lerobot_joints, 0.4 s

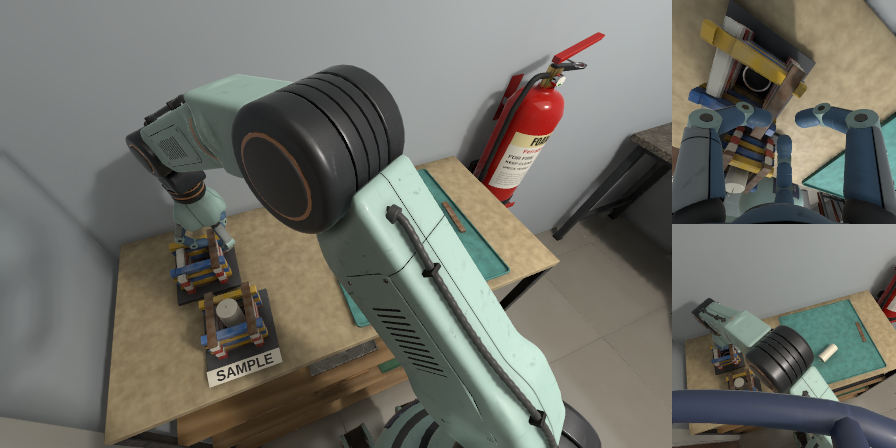R joints -30 35 78 -5 61 121, 500 282 999, 0 -2 -100, 2 -100 2, 29, tips 0 -23 132, 19 11 132, -18 11 132. Torso joints 287. Base. Head -22 51. Camera 43 182 1533, 59 -23 -77, -37 -93 0
{"j1.pos": -29.7, "j2.pos": 35.2, "j3.pos": 78.4, "j4.pos": -5.3, "j5.pos": 60.7, "j6.pos": 121.0, "grip.pos": 20, "thumb_x.pos": 0.0, "thumb_y.pos": -23.3, "thumb_z.pos": 132.1, "index_x.pos": 19.1, "index_y.pos": 11.2, "index_z.pos": 132.1, "middle_x.pos": -18.5, "middle_y.pos": 11.1, "middle_z.pos": 132.0, "t1.pos": 287.0, "forward.pos": 0.0, "left.pos": 0.0, "turn_left.pos": 0.0, "pan.pos": -21.7, "tilt.pos": 50.8}

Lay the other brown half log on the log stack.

{"j1.pos": -24.6, "j2.pos": 28.9, "j3.pos": 86.8, "j4.pos": -4.3, "j5.pos": 58.1, "j6.pos": 99.2, "grip.pos": 21, "thumb_x.pos": 0.0, "thumb_y.pos": -22.9, "thumb_z.pos": 131.9, "index_x.pos": 19.9, "index_y.pos": 11.5, "index_z.pos": 132.1, "middle_x.pos": -19.0, "middle_y.pos": 11.6, "middle_z.pos": 132.0, "t1.pos": 287.1, "forward.pos": -0.2, "left.pos": 0.1, "turn_left.pos": 0.0, "pan.pos": -21.6, "tilt.pos": 50.7}
